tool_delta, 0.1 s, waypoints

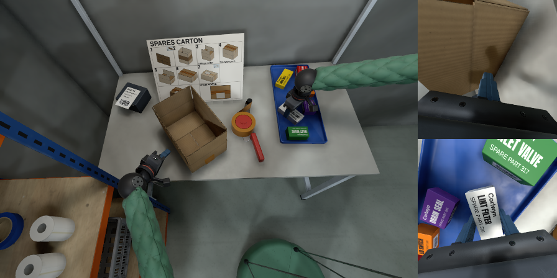R 333 816 532, 0 100 0, -76 0 -64, 49. L -217 758 316, 35 52 78, -48 81 -33, 0. Base. Camera 845, -5 90 44, 100 6 0

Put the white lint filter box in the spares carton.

R488518416500500513496 L500500500 B500500500
